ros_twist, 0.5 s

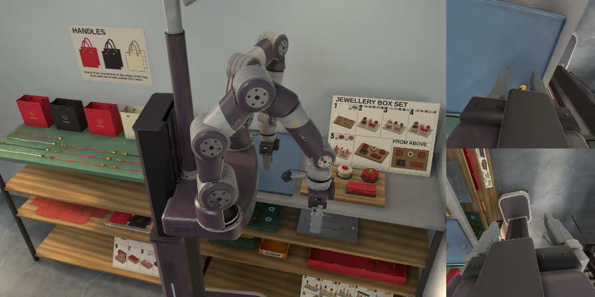R 329 -118 251, 0 0 -100, 0 -100 0, 94. L 165 345 91, 1 0 -100, -15 -99 0, 44. Base. Camera 245 -1033 1122, -15 81 -57, 99 15 -6

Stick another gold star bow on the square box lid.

right_twist: {linear: {x: -0.001, y: 0.000, z: 0.000}, angular: {x: 0.00, y: 0.00, z: 0.00}}
right_gripper: {position: 0.094}
left_twist: {linear: {x: -0.180, y: -0.021, z: -0.041}, angular: {x: 0.00, y: 0.00, z: 0.00}}
left_gripper: {position: 0.044}
cmd_vel: {linear: {x: 0.000, y: 0.000}, angular: {z: 0.000}}
